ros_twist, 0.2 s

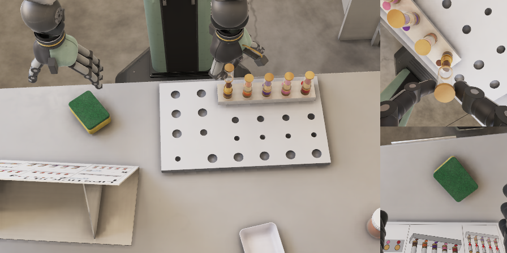R 450 -251 1076, 0 0 -100, 0 100 0, 126, tips 0 -75 145, 23 74 147, 0 74 147, -23 74 147. L 427 120 1051, -4 4 -100, 71 -70 -5, 17, tips 0 20 144, 23 -85 142, 0 -15 146, -23 -91 138. Base. Camera 1197 31 2255, -46 0 -89, 3 100 -2

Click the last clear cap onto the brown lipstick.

right_twist: {linear: {x: 0.000, y: 0.000, z: 0.000}, angular: {x: 0.00, y: 0.00, z: 0.00}}
right_gripper: {position: 0.126}
right_thumb: {thumb_x: 0.000, thumb_y: 0.000, thumb_z: 0.000}
right_index: {index_x: 0.000, index_y: 0.000, index_z: 0.000}
right_middle: {middle_x: 0.000, middle_y: 0.000, middle_z: 0.000}
right_ring: {ring_x: 0.000, ring_y: 0.000, ring_z: 0.000}
left_twist: {linear: {x: -0.001, y: 0.007, z: -0.044}, angular: {x: 0.00, y: 0.00, z: 0.00}}
left_gripper: {position: 0.002}
left_thumb: {thumb_x: 0.000, thumb_y: 0.000, thumb_z: 0.000}
left_index: {index_x: 0.000, index_y: 0.000, index_z: 0.000}
left_middle: {middle_x: 0.000, middle_y: 0.000, middle_z: 0.000}
left_ring: {ring_x: 0.000, ring_y: 0.000, ring_z: 0.000}
cmd_vel: {linear: {x: 0.000, y: 0.000}, angular: {z: 0.00}}
